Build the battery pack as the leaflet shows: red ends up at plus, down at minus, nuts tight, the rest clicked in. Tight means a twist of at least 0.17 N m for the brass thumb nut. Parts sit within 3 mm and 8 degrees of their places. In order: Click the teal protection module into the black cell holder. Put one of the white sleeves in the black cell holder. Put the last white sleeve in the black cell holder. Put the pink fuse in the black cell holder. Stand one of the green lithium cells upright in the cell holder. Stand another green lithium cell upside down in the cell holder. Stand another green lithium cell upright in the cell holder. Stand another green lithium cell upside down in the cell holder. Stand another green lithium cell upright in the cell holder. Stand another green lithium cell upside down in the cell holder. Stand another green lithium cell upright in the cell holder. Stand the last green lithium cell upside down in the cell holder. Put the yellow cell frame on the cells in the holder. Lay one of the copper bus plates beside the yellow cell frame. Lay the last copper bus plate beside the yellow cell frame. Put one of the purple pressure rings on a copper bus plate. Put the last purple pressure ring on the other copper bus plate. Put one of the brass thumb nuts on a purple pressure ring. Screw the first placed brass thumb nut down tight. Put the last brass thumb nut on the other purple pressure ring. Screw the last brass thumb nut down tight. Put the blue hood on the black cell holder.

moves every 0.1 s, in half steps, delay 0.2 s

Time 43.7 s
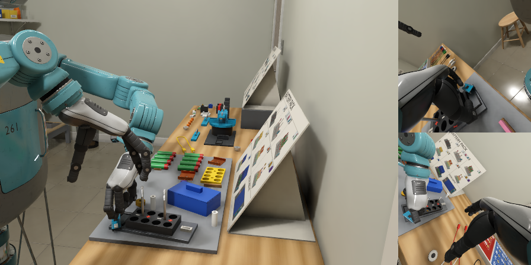C515 R462559393500600500598500522096t515488623i521606624m504606625e394523330 L459598429500600499526501597026t517482607i516424608m506457574e448547520

L501492490500462500500
L502492488500462500500
L502490488500464500500
L501494492500478500500
hold
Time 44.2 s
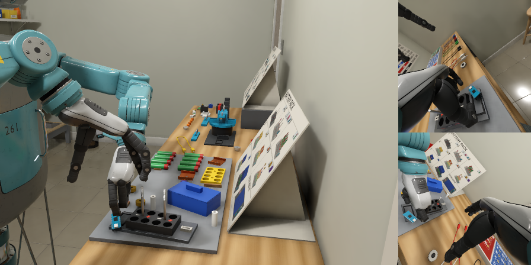C515 R462559393500600500598500522096t515488623i521606624m504606625e394523330 L459595427500600500496500600033t516487610i515420610m506457574e449543522

L500500500500498500500
hold
hold
hold
hold
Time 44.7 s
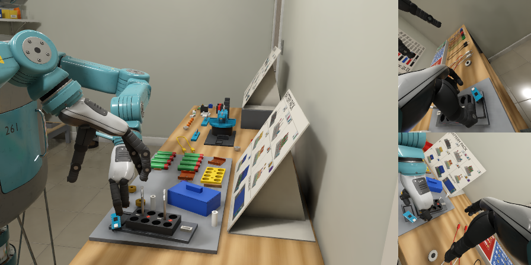C515 R462559393500600500598500522096t515488623i521606624m504606625e394523330 L459594426500600500486500599033t516487610i515420610m506457574e449542521

L496508498512496498500
L491516493527494493500
L489518489533492492500
L491518489534490490500
L493518491534490490500e488498432
L493516491531492492500e484512437
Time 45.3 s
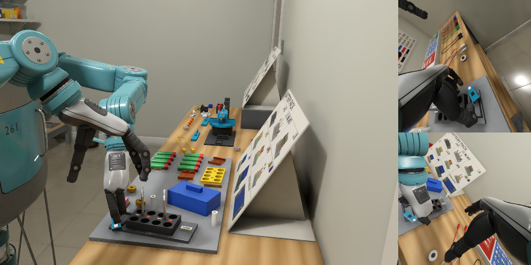C515 R462559393500600500598500522096t515488623i521606624m504606625e394523330 L458596425503599515482486597033t516487610i515420610m506457574e450539513

L493516495521494495500e487516458
L496516499511498495500e492518481
L499516504
L501516504
L501516506
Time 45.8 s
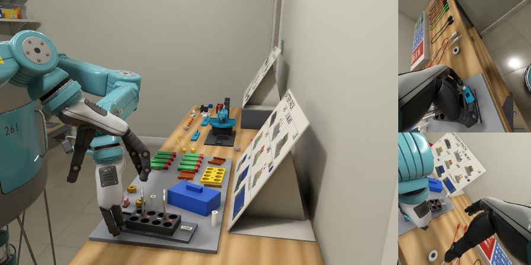C515 R462559393500600500598500522096t515488623i521606624m504606625e394523330 L457601424508593537474466591033t516487610i515420610m506457574e447541501

L501514506e497518506
L499508504e496516503
L499506504
hold
hold
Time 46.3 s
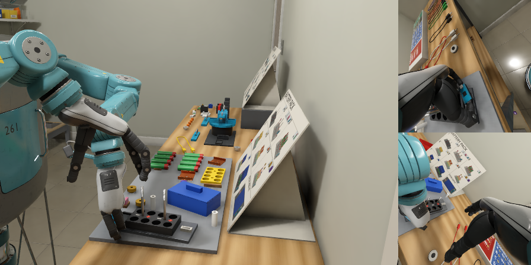C515 R462559393500600500598500522096t515488623i521606624m504606625e394523330 L457603425508593536474467591033t516487610i515420610m506457574e446544502

hold
Lt501495497i501505498
hold
hold
R500500500 Lt500497499i501503499
Lt500495500i501505500
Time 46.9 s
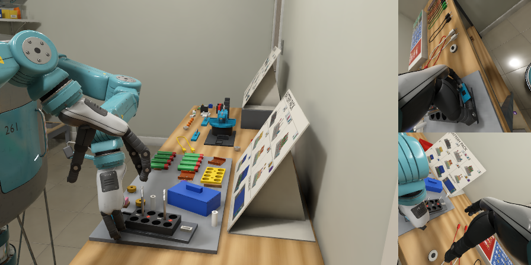C515 R462560393500600500598500522096t515488623i521606624m504606625e394523330 L457604426508593536475467591028t516483607i516424608m506457574e446545502

Lt500498500i500501500
Lt500498499i500502499m500500499
Lt500497499i500504499m500500497
Lt500501500i500502500m500499500
Lt500497501i500504501m500500501
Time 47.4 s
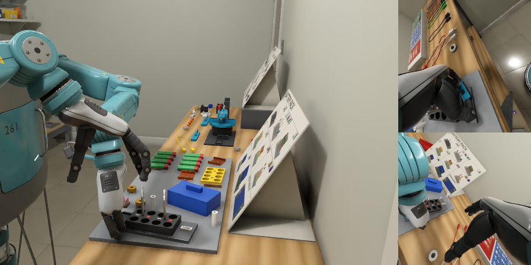C515 R462559393500600500598500522096t515488623i521606624m504606625e394523330 L457604426508593537474466591022t516479606i517428607m506457574e446545502

Lt501496501i501504501
Lt501496500i501505500
Lt500501499i500501499
Lt500500499i500503498m500500499
Lt500497499i500504498m500500497
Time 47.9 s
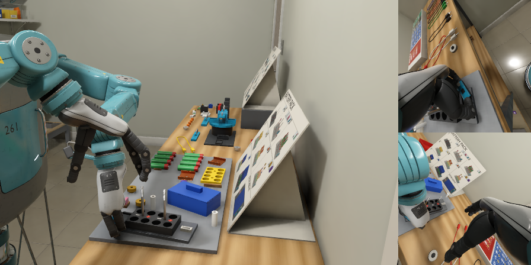C515 R462560392500600500598500522096t515488623i521606624m504606625e394523330 L457604426508593537475466591016t517475607i517432608m506457574e446545502

Lt500496499i501505498
Lt500495499i501507498m500500497
Lt500498500i501505499m500500497
L502496502m500500497
L502490502m500500497
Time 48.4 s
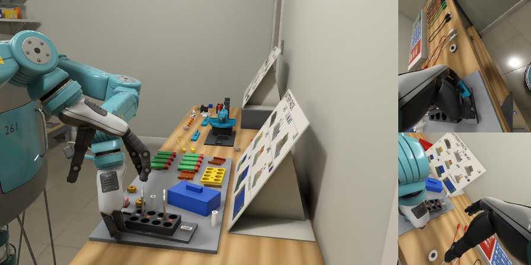C515 R462560392500600500598500522096t515488623i521606624m504606625e394523330 L457604425508593537475466591014t517473606i517433608m506456571e446545502

L502486502t500498499i500505498m500500497
L500484500t500496499i500504499
L500486502496504501500m500500497
L501490508489514507500
L503494510485524510500m500500497
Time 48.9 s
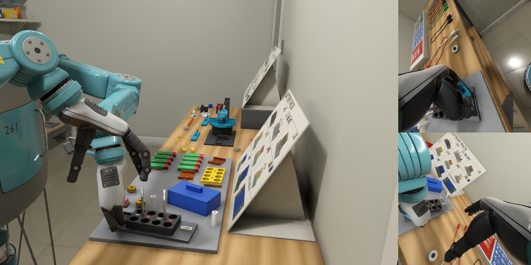C515 R462560393500600500598500522096t515488623i521606624m504606625e394523330 L457601426508593536475467591012t517473607i518436607m506456567e446543502

L504498513483528510500
L504500513481528510500
L504500513481528510500
L504500513481528510500
L504502513480528512500
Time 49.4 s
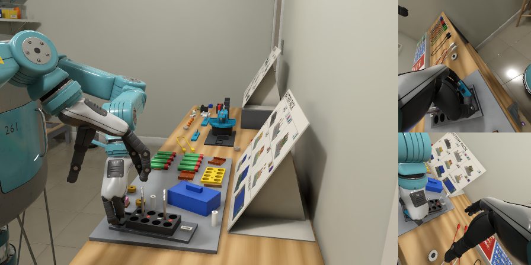C515 R462560393500600500598500522096t515488623i521606624m504606625e394523330 L458600428507598521498480598011t517473607i518436608m506456564e448546512

L506502513480528512500t501496497i501504498m500499499
L506502515481528510500
L505500511485522508500
Lt499497498m500500499
hold
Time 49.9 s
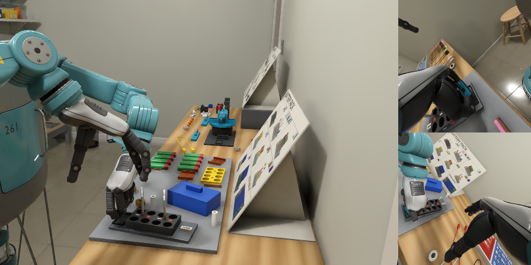C515 R462560393500600500598500522096t515488623i521606624m504606625e394523330 L459600431501600502523498597011t518472607i518437607m506455564e446552520

L500500500500500500500
hold
hold
hold
hold
L502502500498512500500
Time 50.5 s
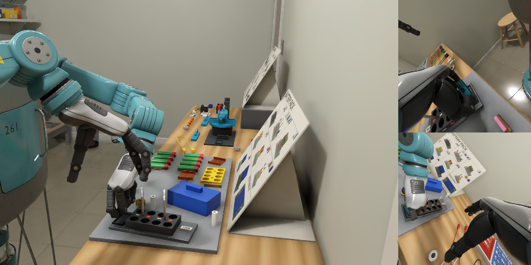C515 R462560393500600500598500522096t515488623i521606624m504606625e394523330 L459600431499600500526500597010t518471606i518437607m506455563e446553521

L502504498498522502500
L502506496498528502500
L502506496498526502500
L502504498500516502500
Li500503499
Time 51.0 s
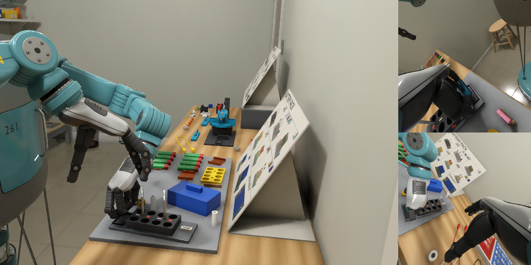C515 R462560393500600500598500522096t515488623i521606624m504606625e394523330 L460601430499600499541502591010t518471606i518437607m506455563e446554518

L502498500500502500500
hold
hold
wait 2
L501504504498490488500
L501506510495482475500e504498549
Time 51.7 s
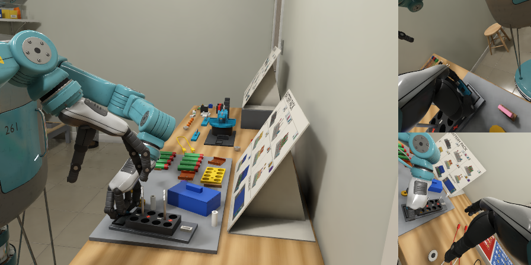C515 R462560393500600500598500522096t515488623i521606624m504606625e394523330 L460601430498600499545502589010t518471606i518437607m506455563e445554515

L500506514494480471500e503496555
L501506510493484475500e501498542
L499508504496490485500i501504498
L500510502t500498498i501505498
L501508504t500497499
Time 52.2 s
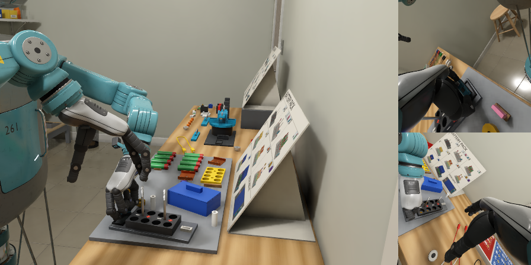C515 R462559393500600500598500522096t515488623i521606624m504606625e394523330 L461603432516599496534499594010t518471606i518437607m506455563e446554525

hold
L501506504
Lt500500499i500503499
Lt500499499
hold
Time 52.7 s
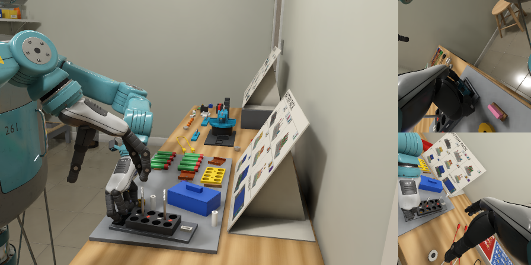C515 R462560393500600500598500522096t515488623i521606624m504606625e394523330 L461604433519598495532498595009t518470606i518437607m506455562e446554526

Lt500497500i501505499
Lt500497499i501506498
Lt500496499
Lt500496498i501506497
hold
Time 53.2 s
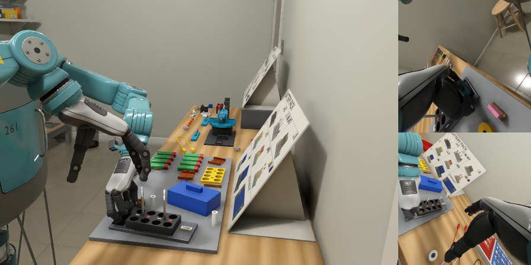C515 R462559393500600500598500522096t515488623i521606624m504606625e394523330 L461604433518598495532498595009t518470606i518437608m506455562e446554526

Lt500498499i500503499
Lt500501500i500500501
L502504502i500499500
L501502506t500502500i500498500
L503500510t500501500i500500499
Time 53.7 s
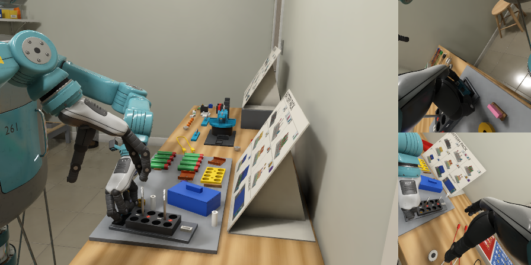C515 R462559393500600500598500522096t515488623i521606624m504606625e394523330 L461604433518598495532498595009t518470606i518437608m506455562e446554526

L503498510t500501500i500499500
L501498504506500499500t499506501i499494499m500500502
L500498500521500495500i499494499m500502505
L499498496532500490500t499504500i499495499m500502510
L497494492535500490500m500501507
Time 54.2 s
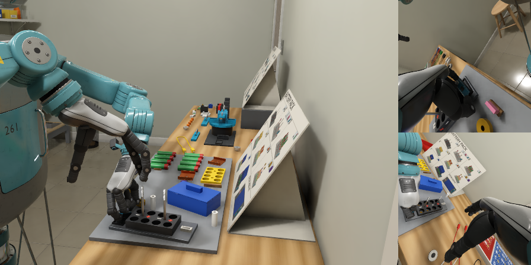C515 R462559393500600500598500522096t515488623i521606624m504606625e394523330 L461603435519598497532497595014t518473606i517432608m506455563e446554527

L497494492535500490500i499498500m500500506
L497494492535500490500i499500500m499499507
L497496492536500488500i499501500m499499508
L497498490535500490500i500502500m499498507
L497500490534500490500m499497506
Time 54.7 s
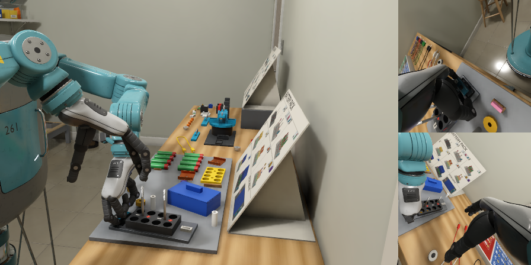C515 R462559393500600500598500522096t515488623i521606624m504606625e394523330 L461602434527593526530467589020t517477606i517427607m507458573e448545513

L497502490529500492500i499503500
L497504490521500495500m500497505
L497506492i499503501m500496504e489510472
L497506494m500496503e492516487
L497504492m499496502
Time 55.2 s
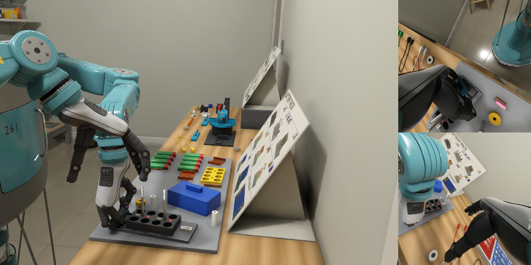C515 R462560393500600500598500522096t515488623i521606624m504606625e394523330 L461600432533581548527443578019t517477606i517428607m506459578e446539497

L497504490i499502500m499497501
L497504490m499497500
L497502490m499497499
L496500487m500498499
Lm500498499
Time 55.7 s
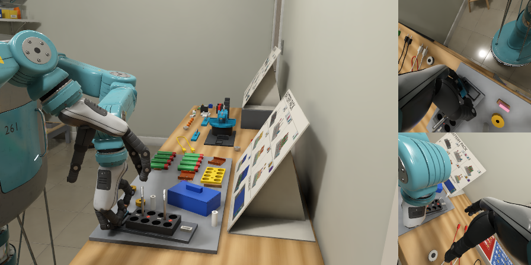C515 R462559393500600500598500522096t515488623i521606624m504606625e394523330 L460600430533580549527442577018t516477606i517430608m506456578e444541494

L499502496m500498499
hold
Lm499500500
Li499501499m499500500
hold
